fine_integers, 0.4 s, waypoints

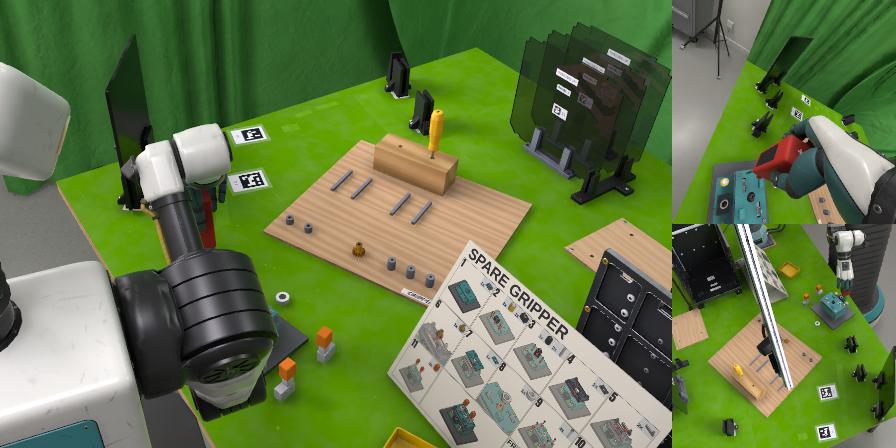R 507 -274 288, -1 -1 -100, 99 -14 -1, 36, tips 14 22 124, 21 72 126, 4 74 126, -12 62 121, -28 67 109. Base. Camera -435 -99 1088, 69 -31 -66, -39 -92 3
50673,-27443,28752,-23693,-20562,242,3584,1407,2219,12402,2087,7220,12565,409,7385,12597,-1180,6202,12092,-2769,6664,10914,0,0,0

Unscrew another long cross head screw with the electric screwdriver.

51189,-28789,29352,-20504,-23713,79,2069,1898,6116,10870,2012,4759,11768,437,5921,12130,-1163,6209,12091,-2762,6695,10911,-10,1,1
